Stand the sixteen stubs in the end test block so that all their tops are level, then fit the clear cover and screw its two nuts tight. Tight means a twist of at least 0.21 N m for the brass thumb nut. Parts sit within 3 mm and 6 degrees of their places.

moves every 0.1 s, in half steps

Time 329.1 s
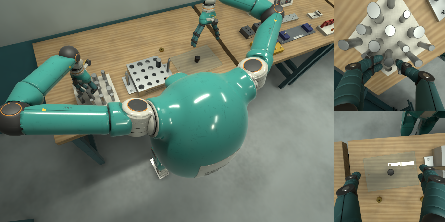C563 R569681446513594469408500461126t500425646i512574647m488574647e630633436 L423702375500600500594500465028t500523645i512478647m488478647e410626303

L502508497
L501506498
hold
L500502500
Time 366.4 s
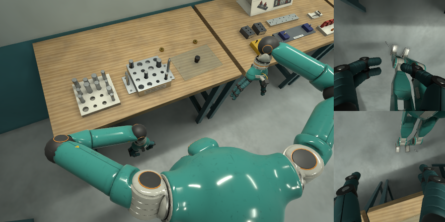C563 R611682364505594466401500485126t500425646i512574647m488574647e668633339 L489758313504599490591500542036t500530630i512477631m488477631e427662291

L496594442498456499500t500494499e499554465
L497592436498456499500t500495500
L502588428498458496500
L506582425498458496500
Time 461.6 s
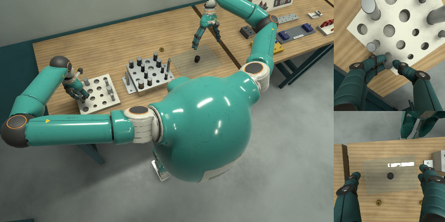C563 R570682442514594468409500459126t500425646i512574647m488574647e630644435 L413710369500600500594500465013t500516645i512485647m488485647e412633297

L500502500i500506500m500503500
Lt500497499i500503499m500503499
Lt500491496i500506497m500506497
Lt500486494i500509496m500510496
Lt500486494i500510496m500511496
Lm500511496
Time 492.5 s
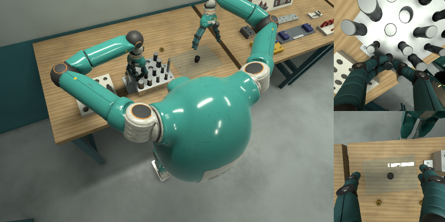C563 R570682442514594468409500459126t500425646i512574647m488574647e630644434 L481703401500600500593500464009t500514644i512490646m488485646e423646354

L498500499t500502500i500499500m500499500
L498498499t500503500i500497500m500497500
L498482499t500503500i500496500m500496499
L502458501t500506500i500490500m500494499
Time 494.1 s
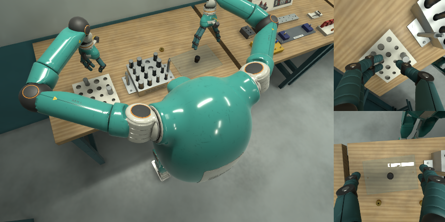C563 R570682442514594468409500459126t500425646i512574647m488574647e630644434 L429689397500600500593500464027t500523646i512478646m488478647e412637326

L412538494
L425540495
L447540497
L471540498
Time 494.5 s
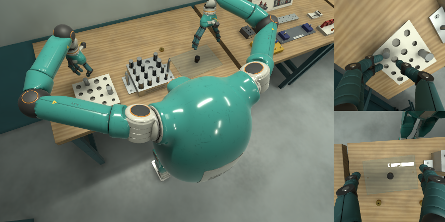C563 R570682442514594468409500459126t500425646i512574647m488574647e630644435 L415698396500600500593500464027t500523646i512478646m488478647e411639322

L488548500
L497558501
L500554500
L500538500
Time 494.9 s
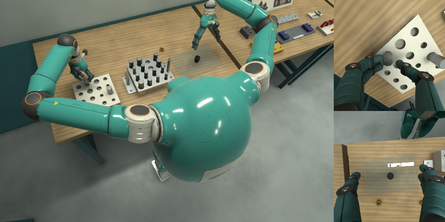C563 R570682442514594468409500459126t500425646i512574647m488574647e630644435 L414708396500600499593500464027t500523646i512478646m488478647e411644322

L500518500
L500506500
hold
hold
L500506500t500495500i500505500m500505500
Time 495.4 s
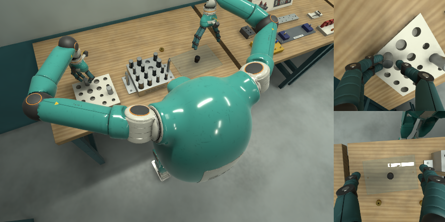C563 R570682442514594468409500459126t500425646i512574647m488574647e630644435 L414711396500600500593500464027t500523646i512478646m488478647e411645322

L500510500
L499508497t500495500m500505500
Lt500495500i500505500m500506500
Lt500495500i500501500m500506500
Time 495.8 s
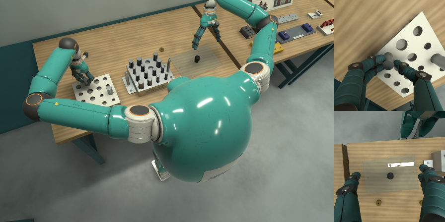C563 R570682442514594468409500459126t500425646i512574647m488574647e630644435 L414712396500600500593500464018t500518646i512482647m488483647e410646322

Lt500497499i500502499m500502499
L500502500t500491496i500506497m500506497
Lt500486494i500511496m500511495
Lt500490495i500509497m500509496
Lt500490496m500509497
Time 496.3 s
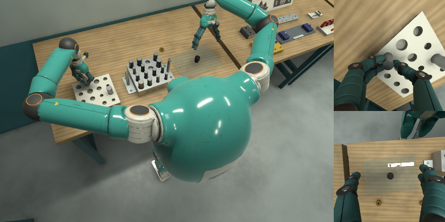C563 R570682442514594468409500459126t500425646i512574647m488574647e630644435 L414712396500600500593500464014t500515645i512483646m488484646e410646322

L500496500i500509497
L502474501
L501448503
L502432504t500488495i500510497m500510496
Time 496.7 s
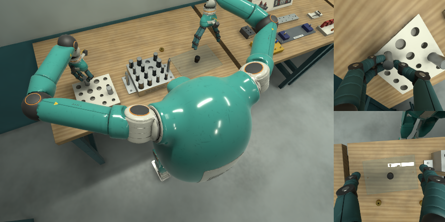C563 R570682442514594468409500459126t500425646i512574647m488574647e630644435 L414707396500600500593500464015t500516645i512483646m488484646e410644322

L510428504t500489496m500509497
L531432515t500487495i500511497m500511496
L554438527t500486494i500512496m500512496
L575444538t500485494
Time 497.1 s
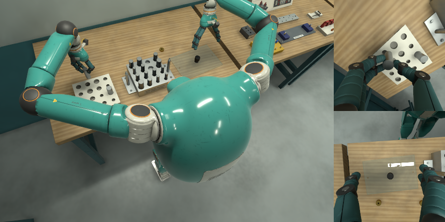C563 R570682442514594468409500459126t500425646i512574647m488574647e630644434 L420693399500600500593500464014t500516645i512484646m488485646e411639325

L585448545e515484559
L590458548e520484565
L591466546
L593470547
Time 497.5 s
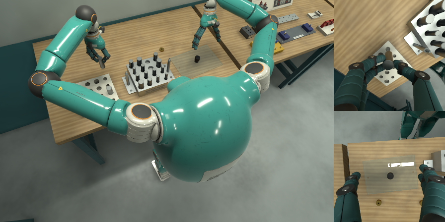C563 R570681442514594469409500459126t500425646i512574647m488574647e630644434 L440683409500600500593500464014t500515645i512484646m488485647e416636339

L594476550
L597482550
L597486550
L598490548
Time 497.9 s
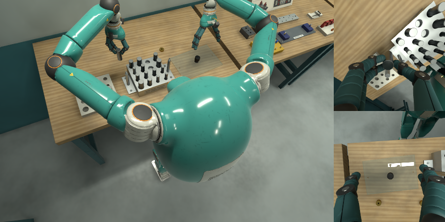C563 R570682442514594468409500459126t500425646i512574647m488574647e630644434 L461679420500600500593500464014t500515645i512484646m488485647e425635356

L598496548
L599504546
L598514543
L587532539
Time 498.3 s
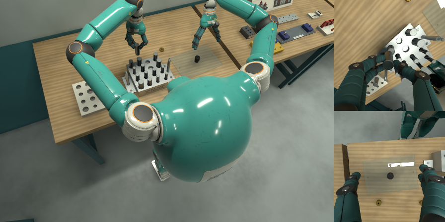C563 R570682442514594468409500459126t500425646i512574647m488574647e630644434 L483680429500600499593500464014t500515645i512484646m488485647e438635371

L570548535
L543560522
L518562509
L503546502
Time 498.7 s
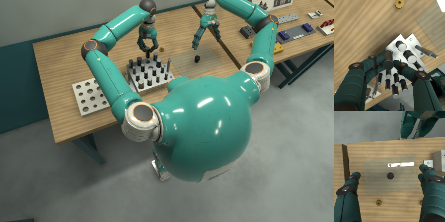C563 R570682442514594468409500459126t500425646i512574647m488574647e630644434 L493693434500600499593500464014t500515645i512484646m488485647e446642377

L500528500
L501512498
hold
hold
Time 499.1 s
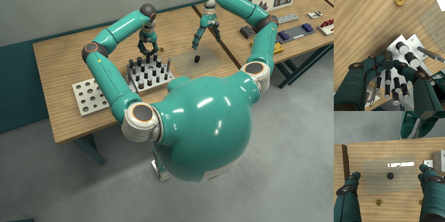C563 R570682442514594468409500459126t500425646i512574647m488574647e630644434 L493697434500600500593500464014t500515645i512484646m488485647e446644377

hold
L497502493
L498508489
L498512489
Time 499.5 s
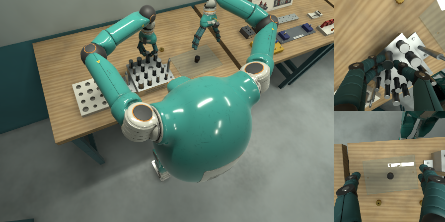C563 R570682442514594468409500459126t500425646i512574647m488574647e630644434 L493698433500600500593500464014t500515645i512484646m488485647e445644376

L499514494
L501518498
L503522499
L501520498
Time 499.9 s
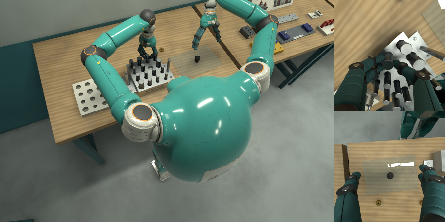C563 R570682442514594468409500459126t500425646i512574647m488574647e630644434 L493702432500600500593500464014t500515645i512484646m488485647e444647376

L501512498
L500504500
Li500513495
hold
hold
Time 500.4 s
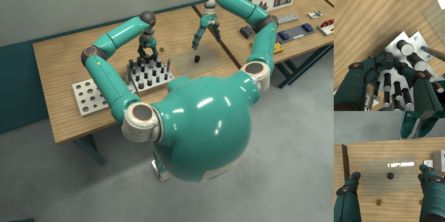C563 R570682442514594468409500459126t500425646i512574647m488574647e630644434 L493703432500600500593500464014t500516645i512484646m488485647e444647376

L500500500t500493497i500507498m500506498
L500498500t500499500i500500501m500500501
Lt500502500i500498500m500498500
L500494500t500502500i500497500m500497500
L500474500t500503499i500496499m500496499
L503450499t500507500i500493500m500493500
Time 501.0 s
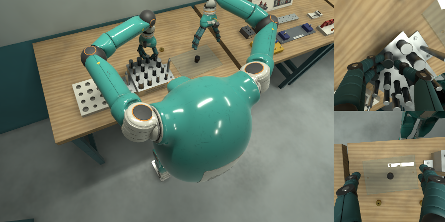C563 R570682442514594468409500459126t500425646i512574647m488574647e630644434 L493701432500600500593500464020t500518645i512481647m488482647e444646376

L501436498i500495500m500494500
L496436495500498500500i500497500
L476444478
L455454459500500500500
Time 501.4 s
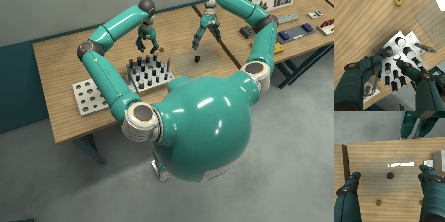C563 R570682442514594468409500459126t500425646i512574647m488574647e630644434 L491688430500600500594500465031t500524645i512476647m488476647e442639374

L436468440
L427480428
L425490424
L425498424
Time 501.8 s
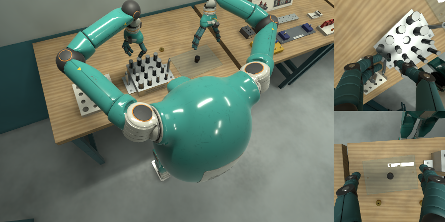C563 R570682442514594468409500459126t500425646i512574647m488574647e630644434 L478683418500600501594500465031t500525645i512476647m488476647e427637360

L428504423
L430508424
L431514423
L431524423
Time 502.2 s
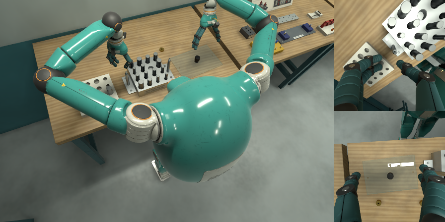C563 R570682442514594468409500459126t500425646i512574647m488574647e630644434 L460684399500600501594500465031t500525645i512476647m488476647e416637339

L432536428e471496401
L437548439e480496409
L457560456
L477568473
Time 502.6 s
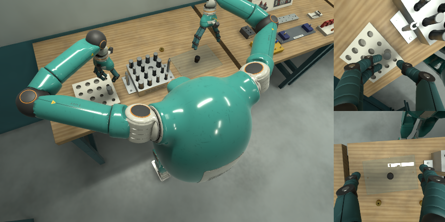C563 R570682442514594469409500459126t500425646i512574647m488574647e630644434 L447694386500600500594500465031t500525645i512476647m488476647e411637320

L491574487
L499566497
L502548501
L499530502
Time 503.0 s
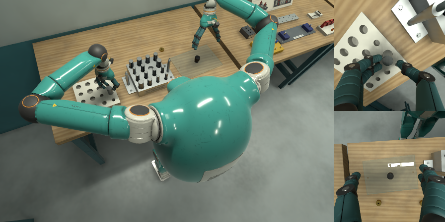C563 R570682442514594468409500459126t500425646i512574647m488574647e630644434 L446708384500600500594500465031t500525645i512476647m488476647e410643319

L500516500
hold
hold
hold
L497506501t500495500i500505500m500506500
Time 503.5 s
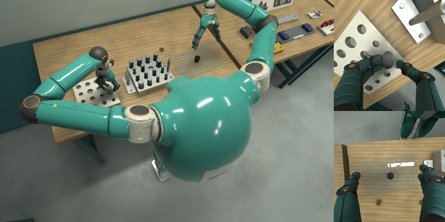C563 R570682442514594468409500459126t500425646i512574647m488574647e630644434 L446710384500600500594500465031t500525645i512476647m488476647e410644319

L497512501
L497512501t500495500
L499506502t500495500i500505500
L500502500t500499500i500505500m500500499
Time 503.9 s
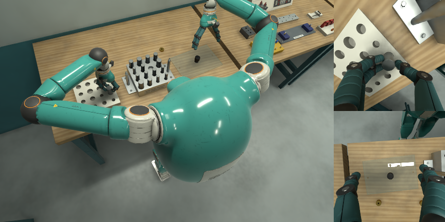C563 R570682442514594468409500459126t500425646i512574647m488574647e630644434 L445712385500600500594500465021t500520646i512481647m488481647e410645319

Li500501500m500502500
L500502500t500493497i500505498m500507498
Lt500487495i500509497m500511497
Lt500486495i500509497
Li500509497m500510497
Rt500504500i500496500m500496500 L500496500t500487495m500511496
R499508502502500501500t500512500i500488500m500488500 L500474500t500487495i500510496
